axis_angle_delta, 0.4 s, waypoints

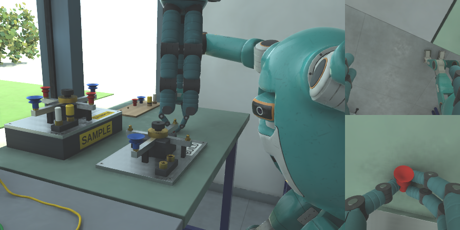R 412 -158 838, 0 13 -99, -100 -3 -1, 8, tips 0 -11 144, 12 17 146, -12 12 146. L 392 465 1088, 0 0 -100, 0 -100 0, 126, tips 0 75 145, 12 -74 147, -12 -74 147. Base. Camera 390 826 1150, 3 -96 -26, -100 -4 3

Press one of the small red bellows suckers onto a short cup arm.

right position: 0.0 0.0 1.0; gripper: 0.0; thumb: 0.0 2.8 -1.7; index: 0.0 -2.5 -1.1; middle: 0.0 -2.2 -1.1
left position: 0.0 0.0 0.0
